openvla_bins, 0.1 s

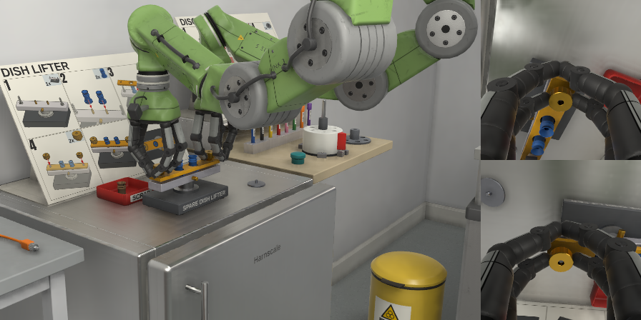R -50 -14 1300, 0 96 27, -49 23 -84, 0, tips 18 -4 146, 18 7 146, -18 18 146, -18 -18 146. L -158 15 1181, 0 96 26, -95 -9 31, 0, tips 18 4 146, 18 -6 146, -18 -17 146, -18 18 146. Base. Camera 422, 1 -96 -27

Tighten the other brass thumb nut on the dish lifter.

128 128 128 128 128 128 1 128 128 128 128 128 128 128 128 128 128 128 128 127 128 129 128 155 136 0 128 128 128 128 128 128 128 128 128 128 128 128 128 128 128
